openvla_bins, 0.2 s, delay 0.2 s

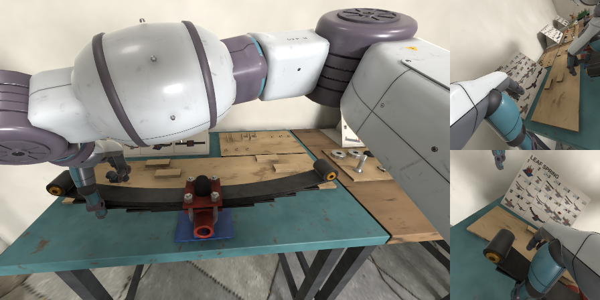R -265 97 414, 0 86 51, -5 -51 86, 62, tips 21 1 153, 22 114 154, 9 54 93. L -529 -34 451, 19 73 66, -69 57 -45, 119, tips 21 13 152, 30 -130 153, 6 -131 155. Base. Head -4 31. Camera 389, 0 -86 -52

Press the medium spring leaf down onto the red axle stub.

128 127 129 128 128 128 103 128 134 129 128 128 128 128 128 128 128 128 128 128 128 128 255 128 128 128 128 128 128 128 128 128 128 128 128 128 128
